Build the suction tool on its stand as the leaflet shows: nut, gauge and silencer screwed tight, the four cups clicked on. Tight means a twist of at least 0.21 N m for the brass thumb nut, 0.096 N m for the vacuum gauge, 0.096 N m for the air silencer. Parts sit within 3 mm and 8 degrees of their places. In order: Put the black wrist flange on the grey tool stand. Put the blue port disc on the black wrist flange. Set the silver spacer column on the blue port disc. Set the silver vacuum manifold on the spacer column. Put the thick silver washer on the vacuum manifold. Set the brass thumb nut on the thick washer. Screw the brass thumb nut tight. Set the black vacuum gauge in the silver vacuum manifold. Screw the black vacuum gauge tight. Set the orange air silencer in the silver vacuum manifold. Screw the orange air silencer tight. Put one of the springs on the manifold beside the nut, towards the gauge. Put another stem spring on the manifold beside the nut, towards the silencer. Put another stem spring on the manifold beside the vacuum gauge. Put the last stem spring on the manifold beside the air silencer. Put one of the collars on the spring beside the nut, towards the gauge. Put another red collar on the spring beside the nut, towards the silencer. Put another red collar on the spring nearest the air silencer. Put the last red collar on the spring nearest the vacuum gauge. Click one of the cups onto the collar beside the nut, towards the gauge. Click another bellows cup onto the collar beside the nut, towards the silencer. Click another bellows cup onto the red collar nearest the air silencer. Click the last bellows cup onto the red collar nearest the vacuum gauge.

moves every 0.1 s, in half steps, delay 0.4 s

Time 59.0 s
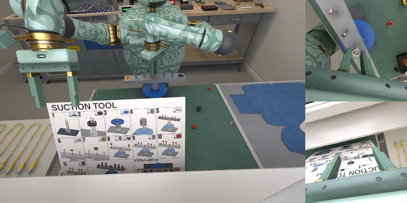C544 R443565316501586450400500498075e413546404 L500606405501600501437501422021e569566395

hold
hold
L499500502499500502513
hold
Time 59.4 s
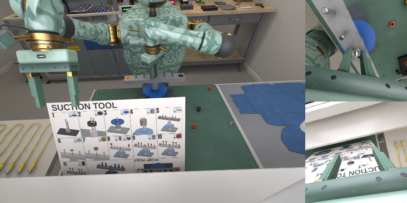C544 R443566316501586450400500498075e413546404 L500610405501600501438501422021e569568395

L500500500500500500500
hold
hold
hold
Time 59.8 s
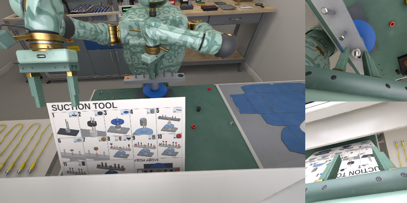C544 R443565316501586450400500498075e413546404 L500610405500600500437500422034e570568395

L502486501
L502470494
L505458470
L510460442500500500504
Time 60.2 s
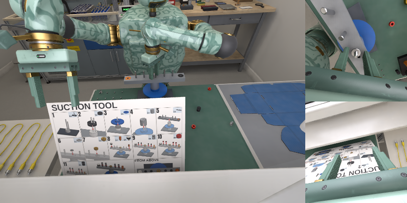C544 R443565316501586450400500498075e413546404 L500610405500600501437501422034e570568395

L515482419500498500500
L517508407498496499515
L517530405
L516542409497498501506e504524495
